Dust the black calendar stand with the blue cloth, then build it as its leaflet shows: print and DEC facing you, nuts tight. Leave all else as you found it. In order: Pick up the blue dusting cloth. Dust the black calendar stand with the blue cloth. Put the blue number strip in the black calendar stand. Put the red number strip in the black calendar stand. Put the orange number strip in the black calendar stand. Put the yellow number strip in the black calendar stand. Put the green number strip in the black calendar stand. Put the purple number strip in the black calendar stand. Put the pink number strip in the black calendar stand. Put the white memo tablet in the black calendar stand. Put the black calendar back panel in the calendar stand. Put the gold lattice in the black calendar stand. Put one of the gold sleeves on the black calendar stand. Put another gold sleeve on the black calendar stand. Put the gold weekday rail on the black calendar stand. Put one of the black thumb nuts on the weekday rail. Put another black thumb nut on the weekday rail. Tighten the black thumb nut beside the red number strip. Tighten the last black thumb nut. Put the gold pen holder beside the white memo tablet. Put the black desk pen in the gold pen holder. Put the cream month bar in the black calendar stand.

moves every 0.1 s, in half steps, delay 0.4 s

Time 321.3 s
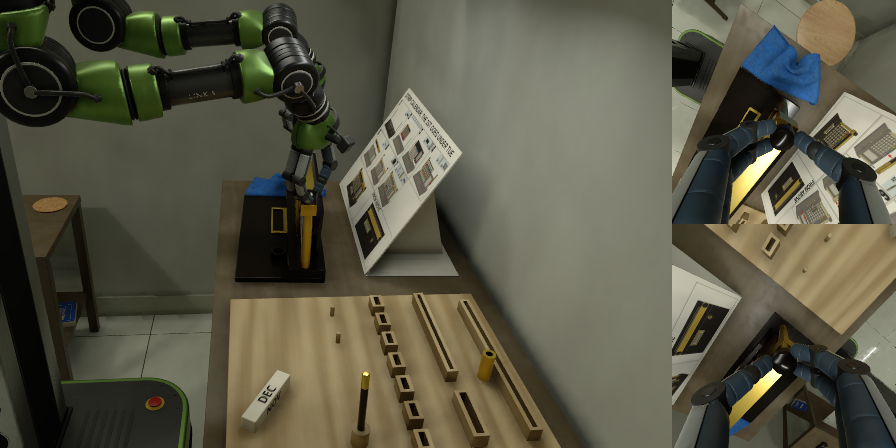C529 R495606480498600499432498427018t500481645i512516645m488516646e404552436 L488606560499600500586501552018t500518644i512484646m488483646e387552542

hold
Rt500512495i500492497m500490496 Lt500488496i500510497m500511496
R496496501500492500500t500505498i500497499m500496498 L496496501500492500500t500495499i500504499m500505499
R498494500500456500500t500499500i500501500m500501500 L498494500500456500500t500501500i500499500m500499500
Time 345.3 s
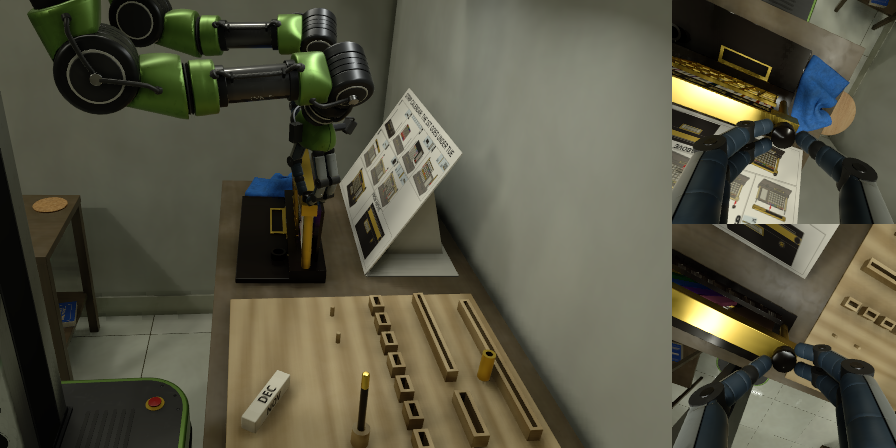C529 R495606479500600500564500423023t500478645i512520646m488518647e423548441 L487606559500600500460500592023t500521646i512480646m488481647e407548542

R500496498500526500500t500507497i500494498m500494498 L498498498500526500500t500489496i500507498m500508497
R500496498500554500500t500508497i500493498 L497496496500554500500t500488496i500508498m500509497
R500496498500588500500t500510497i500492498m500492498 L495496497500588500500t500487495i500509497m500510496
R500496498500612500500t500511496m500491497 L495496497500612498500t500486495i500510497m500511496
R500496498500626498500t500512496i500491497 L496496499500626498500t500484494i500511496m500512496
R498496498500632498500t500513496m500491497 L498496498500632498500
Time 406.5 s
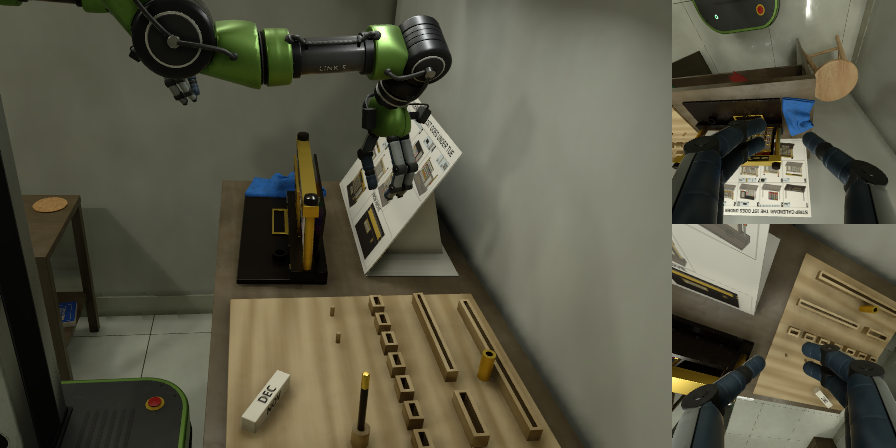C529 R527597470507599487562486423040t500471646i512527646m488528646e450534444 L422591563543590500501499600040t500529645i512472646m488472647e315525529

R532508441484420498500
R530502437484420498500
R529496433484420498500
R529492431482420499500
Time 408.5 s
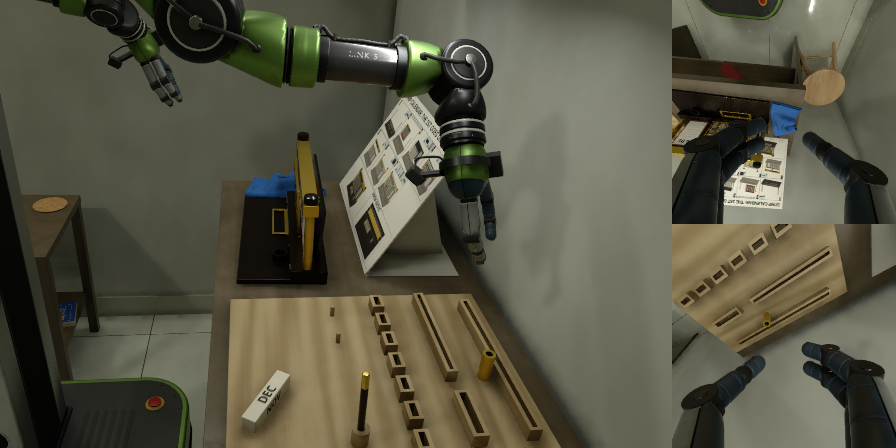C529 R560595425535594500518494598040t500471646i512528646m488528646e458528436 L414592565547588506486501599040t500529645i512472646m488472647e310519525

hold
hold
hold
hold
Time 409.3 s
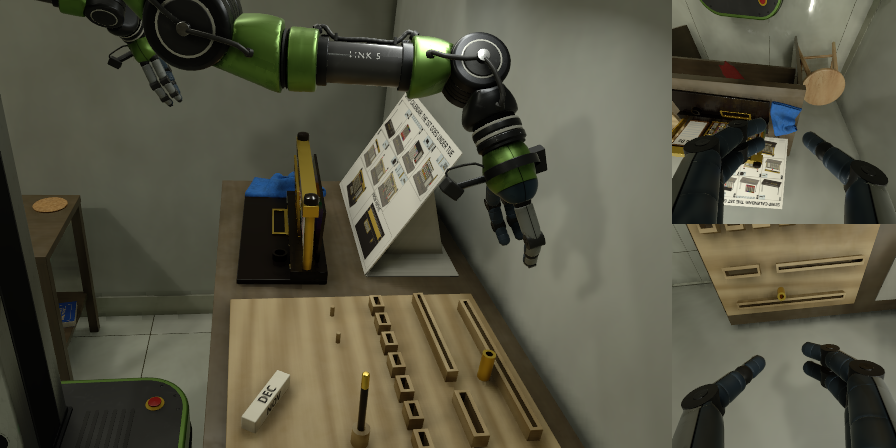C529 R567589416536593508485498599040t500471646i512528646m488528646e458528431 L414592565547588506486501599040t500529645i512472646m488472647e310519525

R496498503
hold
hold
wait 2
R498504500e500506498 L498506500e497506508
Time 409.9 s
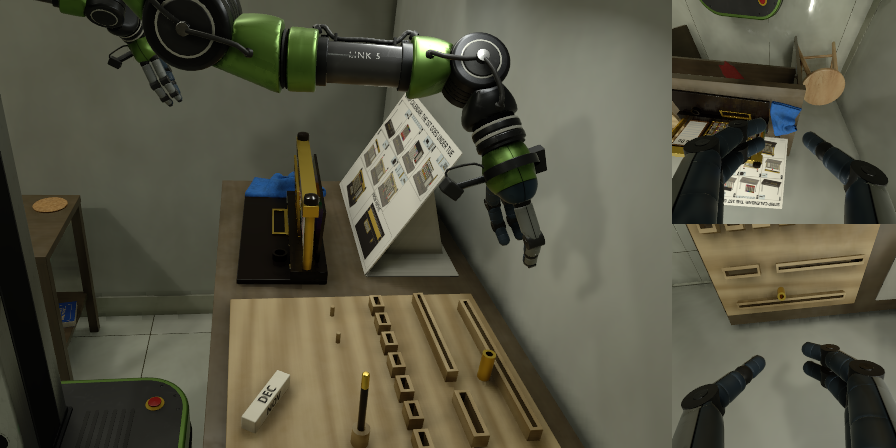C529 R567589416536593508485498599040t500471646i512528646m488528646e458529431 L414592565547588506486500599040t500529645i512472646m488472647e310519523

R498516500e500518498 L498518500e497518508
R498532500e500534498 L498534500e499534506
R498548500e500546498 L498548500e500548502
R498562500e502552498 L498562500e502556502
R498564500e502554498 L498566500e502558502
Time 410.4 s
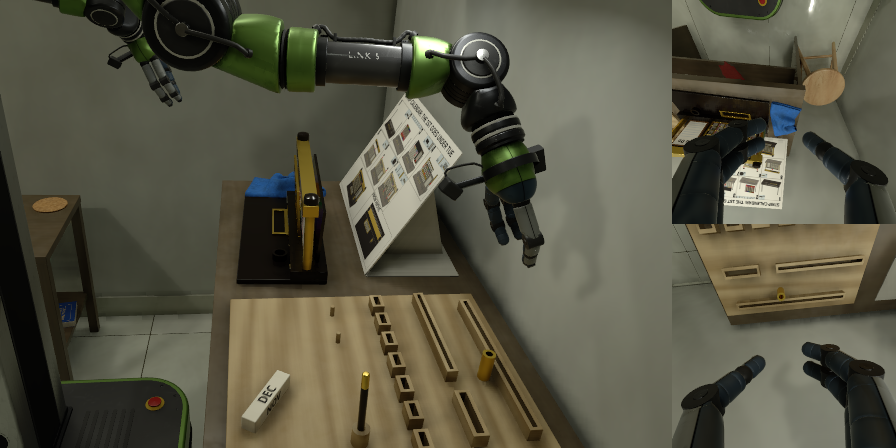C529 R567589416536593508485498599040t500471646i512528646m488528646e458529431 L414593565547588506486500599040t500529645i512472646m488472647e310519523

R498562500e502554498 L498564500e502558502
R498556500e500556498 L498560500e500556500
R498556500e500556498 L498556500e500556500
R498552500e500556498 L498554500e500556500
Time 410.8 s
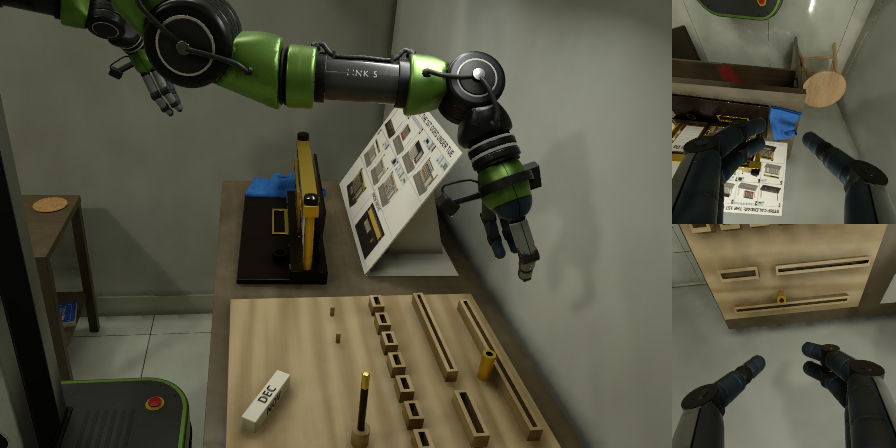C529 R567596416536593508485497599040t500471646i512528646m488528646e458535431 L414599565547588506486500599040t500529645i512472646m488472647e310525524

R498552500e500556498 L498554500e500556500
R498552500e500556498 L498554500e500556500
R498554500e500556498 L498554500e500556500
R498556500e500556498 L498556500e500556500
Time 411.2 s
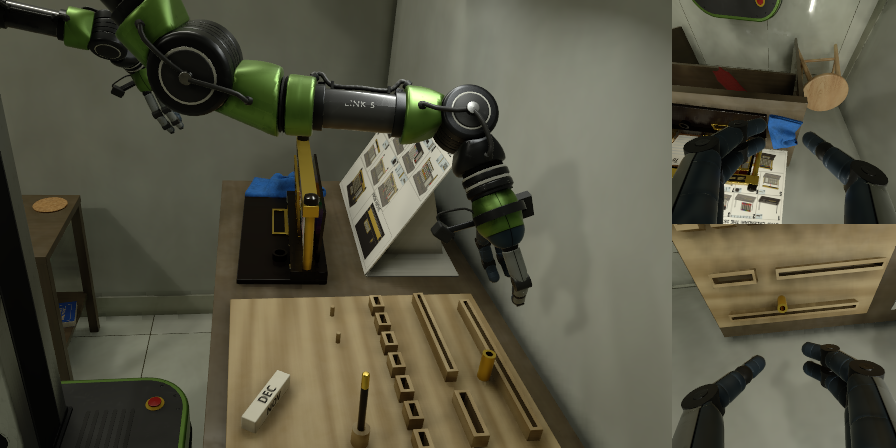C529 R567607416536593508485497599040t500471646i512528646m488528646e458546431 L414610565547588506486500599040t500529645i512472646m488472647e311536524

R498556500e500556498 L498556500e500556500
R498552500e500556498 L498556500e500556500
R498552500e500556498 L498556500e500556500
R498550500e500556498 L498552500e498556500
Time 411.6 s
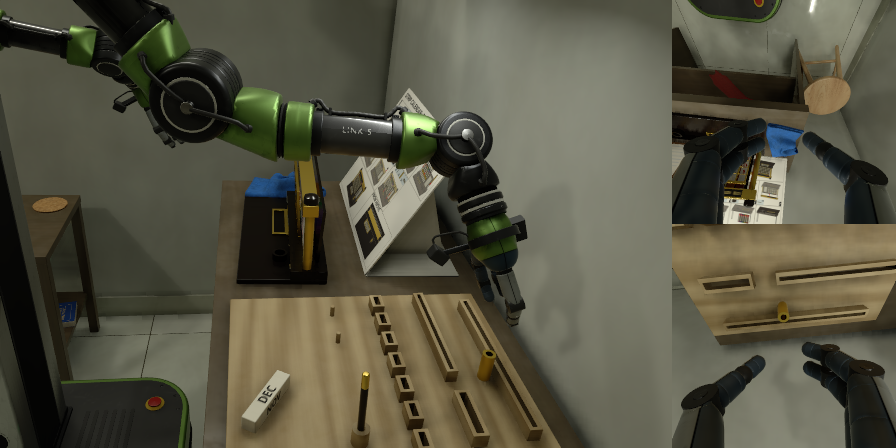C529 R567615416536593508485497599040t500471646i512528646m488528646e458552431 L414618565547588506486501599040t500529645i512472646m488472647e311543524

R498542500e498558498 L498542500e496554501
R498526500e500542498 L498526500
hold
hold
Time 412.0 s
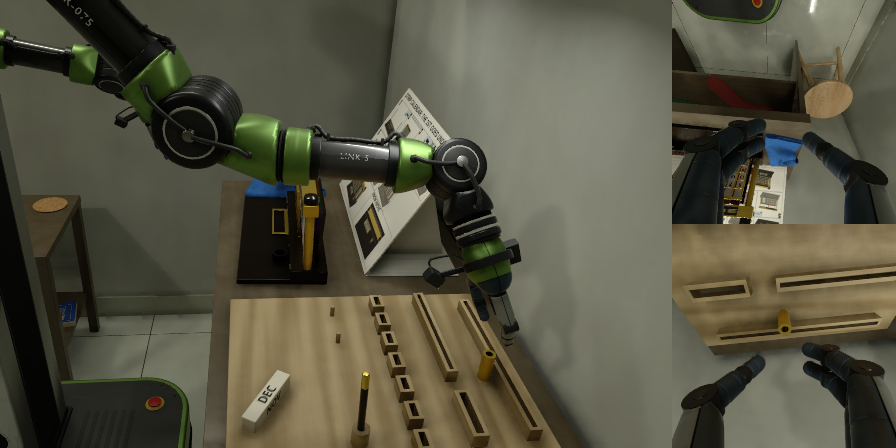C529 R567624416536593508485498599040t500471646i512528646m488528646e458561431 L414627565547588506486501599040t500529645i512472646m488472647e311551524

hold
R498502500
R499506504502498500500
R499510508
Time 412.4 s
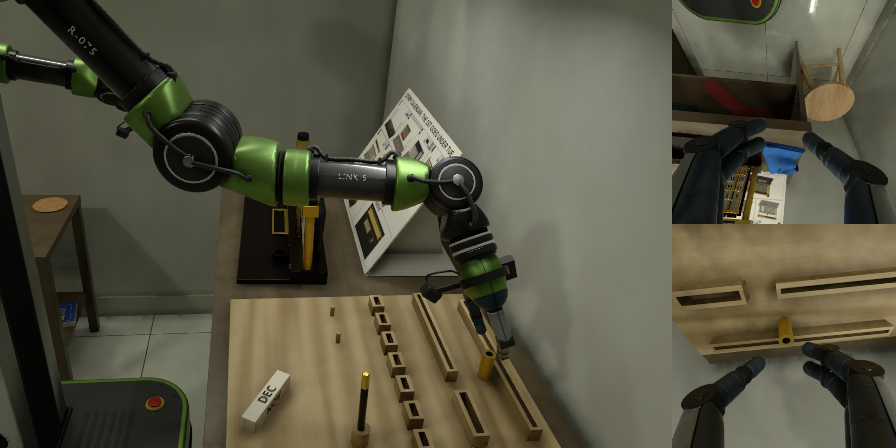C529 R567629416536593508485497599040t500471646i512528646m488528646e458569431 L414632565547588506486500599040t500529645i512472646m488472647e310558524

hold
hold
R498500502
hold
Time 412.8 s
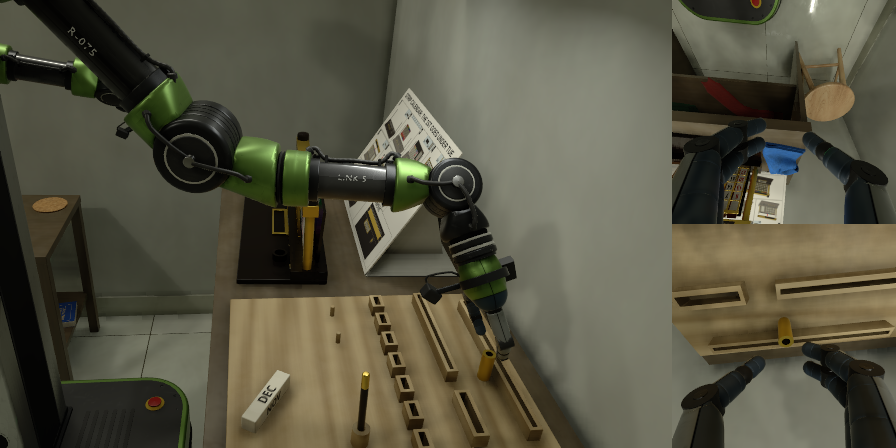C529 R567630416536593508485497599040t500471646i512528646m488528646e458569431 L414632565547588506486500599040t500529645i512472646m488472647e310558524

hold
R496518499
R494536499
R494548499498500500500
R496548499
R498534500
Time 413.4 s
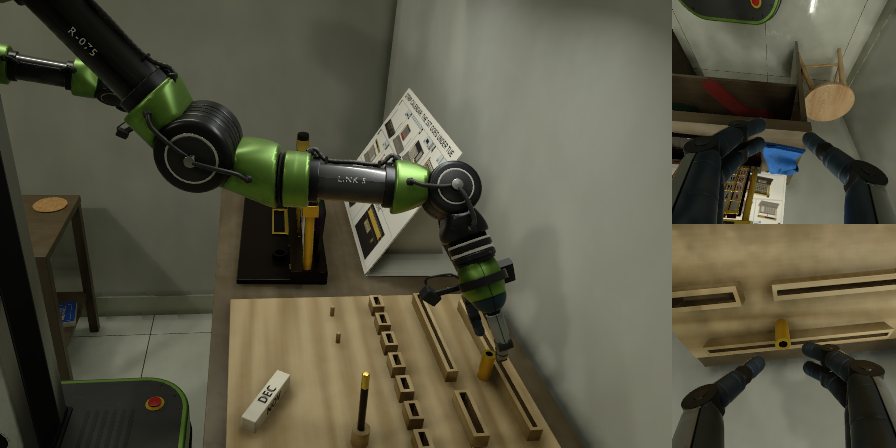C529 R567631417536593509484497599040t500471646i512528646m488528646e458568431 L414632565547588506486500599040t500529645i512472646m488472647e310558524

R498518500
hold
hold
hold
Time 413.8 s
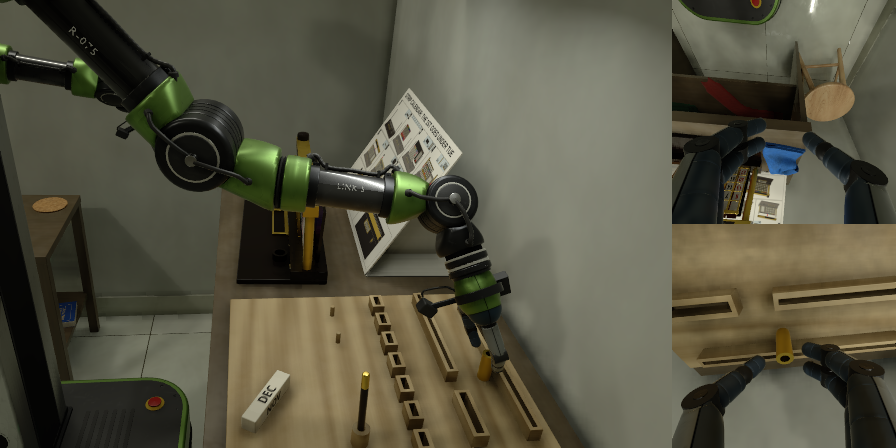C529 R567637417536593508484497599040t500471646i512528646m488528646e459568431 L414632565547588506486500599040t500529645i512472646m488472647e310558524

Rt500509500i500492500m500492500
Rt500512500i500489500m500488500
Rt500513499i500489500m500488500
Rt500506500i500490500m500489500
Rt500505500i500496500m500495500
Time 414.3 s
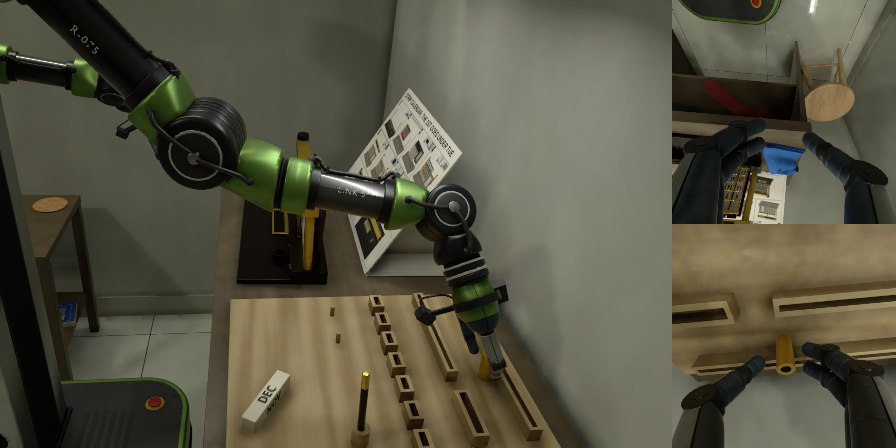C529 R567639417536593508484497599039t500471646i512527646m488528646e460567431 L414632565547588506486500599040t500529645i512472646m488472647e310558524

Rt500504500i500496500m500496500
Rt500507497i500497498m500496498
Rt500511495i500493497m500491496
Rt500508496i500494498m500492497
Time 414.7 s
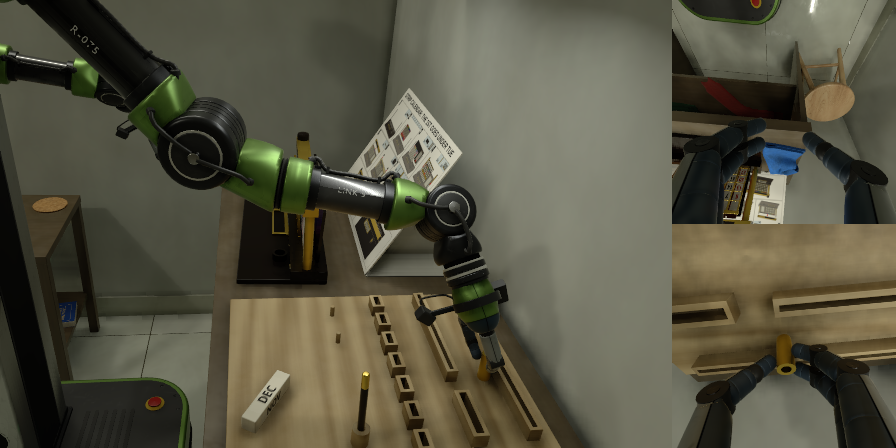C529 R567639417536593508484497599014t500483645i512515646m488515647e460567431 L414632565547588506486500599040t500529645i512472646m488472647e310558524

Rt500509496i500493498m500490496
R498484500t500511495i500492497m500489495
R498458500
R479442509t500512495i500491496m500488495
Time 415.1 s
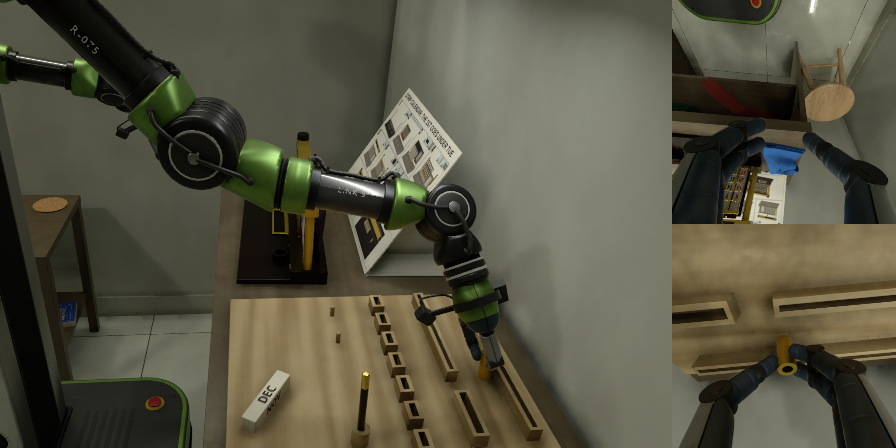C529 R567639417536593508484497599009t500487644i512513646m488514646e460567431 L414632565547588506486500599040t500529645i512472646m488472647e310558524

R445440528500496502500m500488496
R408450547498492502500i500490496m500487495
R378460566499488504500t500514494i500489496m500486495
R359468576499486504500t500516493i500487495m500484494
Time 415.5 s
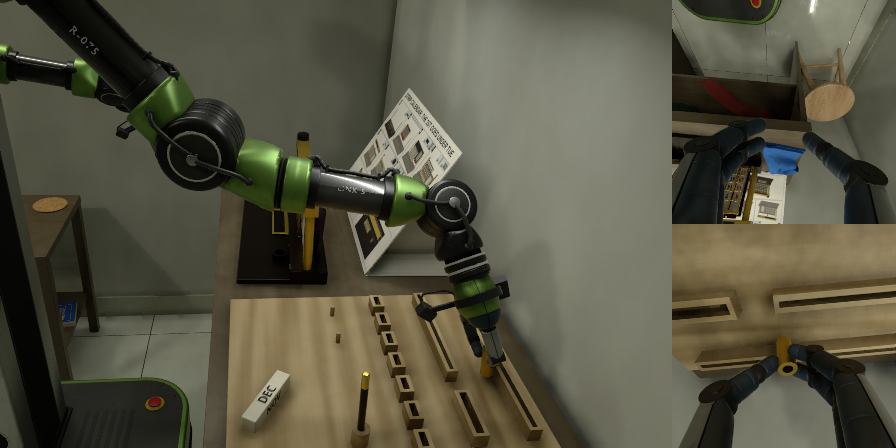C529 R567636417536593508484497599008t500487644i512512646m488513646e459568431 L414632565547588506486500599040t500529645i512472646m488472647e310558524

R352472581501484504500t500517492m500484493
R350476586501480504500
R351478588502476502500m500484493
R351482590504470497500 L498500500
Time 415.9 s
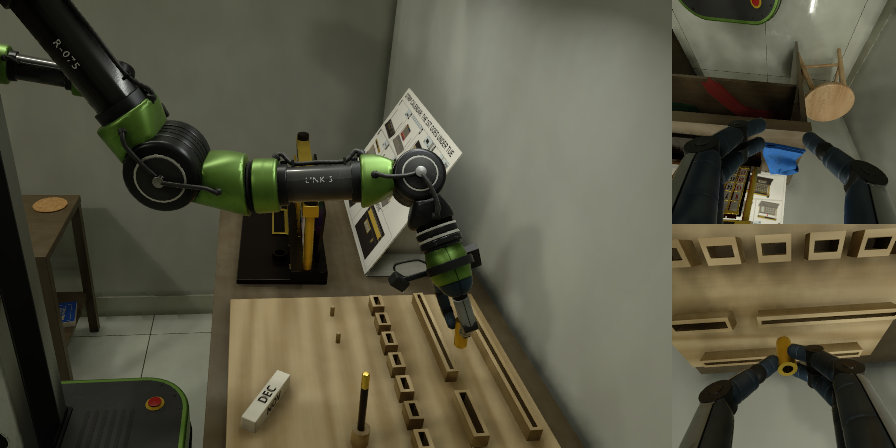C529 R553629424535593509480498598008t500487644i512512645m488513646e447577433 L414632565547588506486500599040t500529645i512472646m488472647e310558524

R351486588505468493500
R348492582505470491500
R343500579503476492500
R346506582501482492500
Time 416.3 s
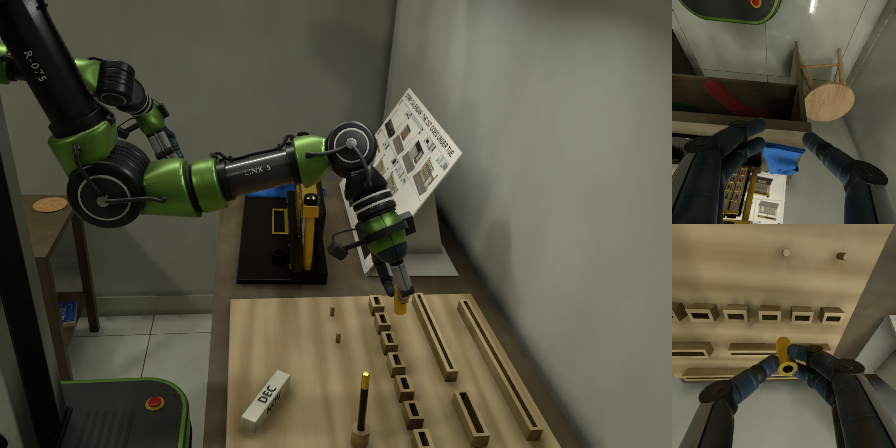C529 R530625437533594513470498595007t500488644i512512646m488513646e426587436 L414632565547588506486500599040t500529645i512472646m488472647e310558524

R356510593501486494500
R374512609500488498500
R399516629500486502500
R425520644499482504500
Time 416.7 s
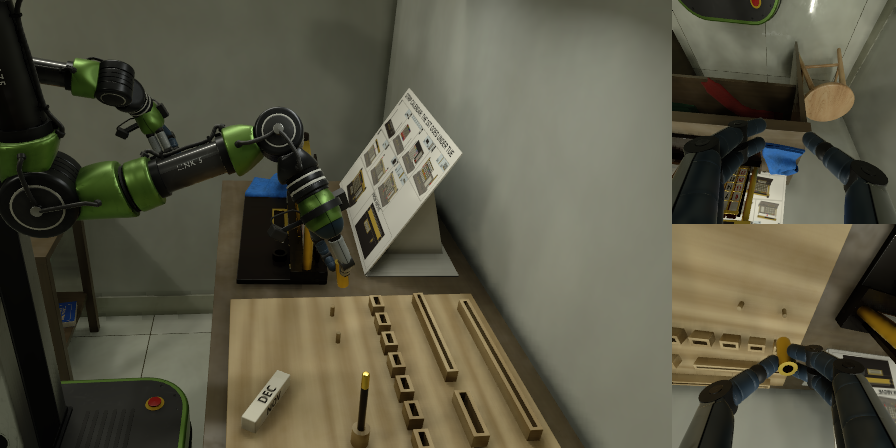C529 R507624450535592519456498590007t500488644i512512646m488513646e402592434 L414632565547588506486500599040t500529645i512472646m488472647e310558523

R449522655499480506500
R467528642499480508500
R481536612501484508500
R490536572501488506500
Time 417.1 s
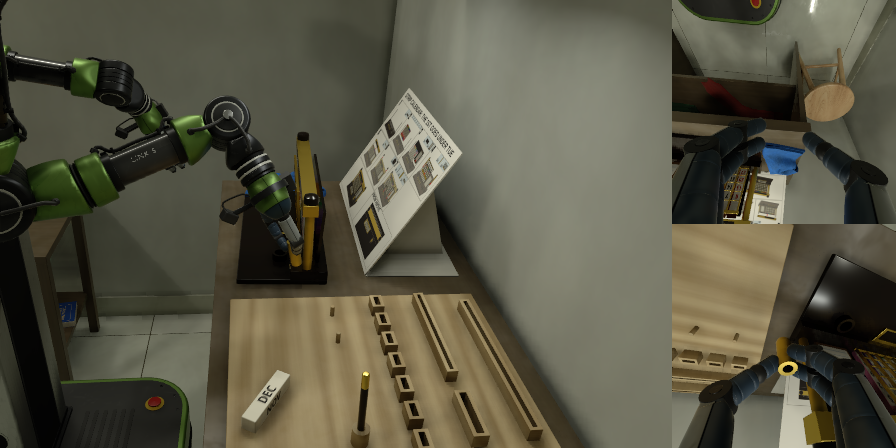C529 R487625468535591521450499586007t500488644i512512645m488513646e387592428 L414632565547588506486500599040t500529645i512472646m488472647e310558523

R495524537
Rt500514494i500489495m500485493
R499504504t500510496i500492497m500488495
hold
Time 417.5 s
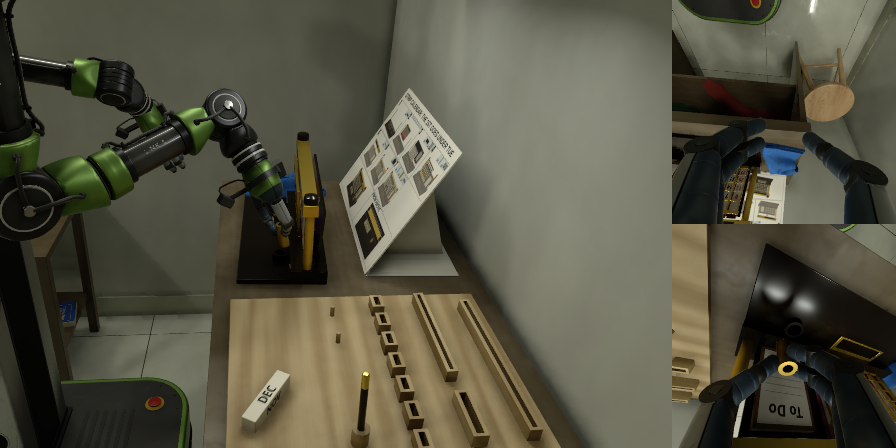C529 R482630488530593523442498581007t500488644i512512645m488513646e394592430 L414632566547588506486501599040t500529645i512472646m488472647e310558523

hold
R500500500t500511496
hold
hold
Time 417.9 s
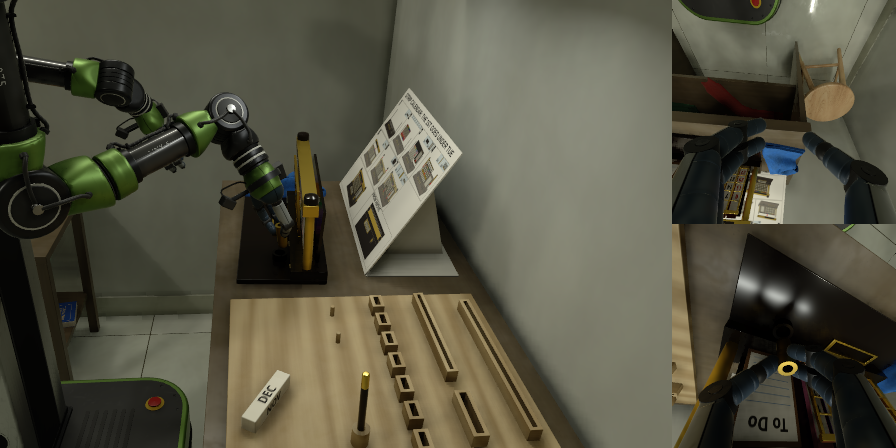C529 R482632492528593524440497580008t500487644i512512645m488513646e395592432 L414632565547588506486501599040t500529645i512472646m488472647e310558523

R502500500
hold
hold
hold
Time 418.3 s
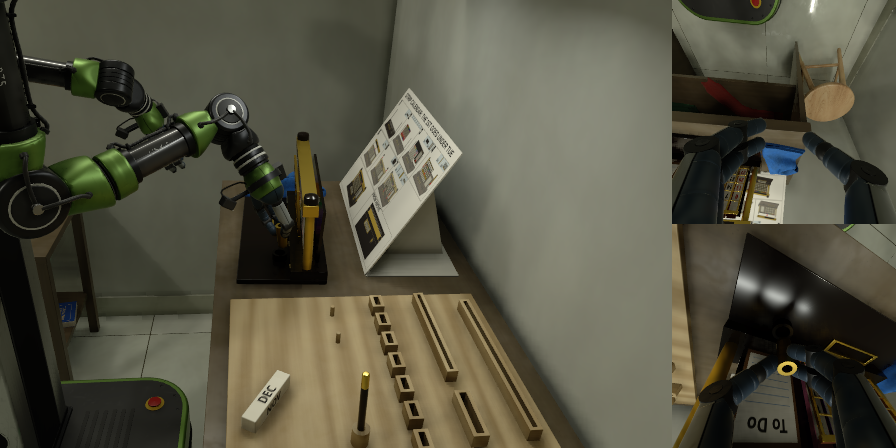C529 R482632492528593524440497580008t500487644i512512646m488513646e395592432 L414632565547588506486501599040t500529645i512472646m488472647e310558523

hold
R500500498497500508500
R500502498492500517500
R502502498489500524500
R502502498487500524500
R500502498490500518500
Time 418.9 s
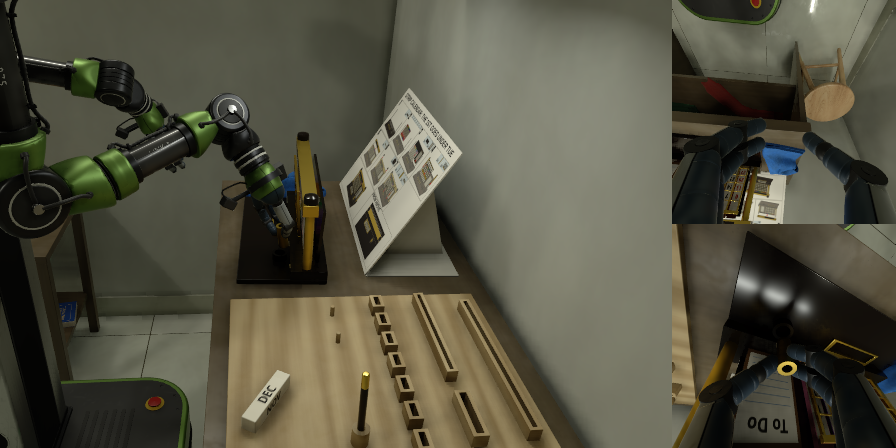C529 R482632492528593524440497580008t500487644i512512646m488513646e395592432 L414632565547588506486501599040t500529645i512472646m488472647e310558523

R500500498
hold
hold
hold
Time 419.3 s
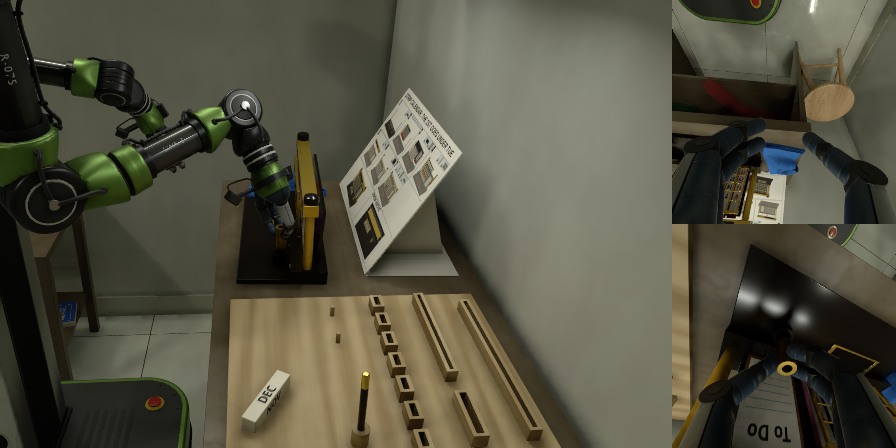C529 R482633491517597519440495580008t500487644i512512645m488513646e399592436 L414632566547588506486501599040t500529645i512472646m488472647e310558523

R498502498
R498506498498500500500
R496510499
R496512499
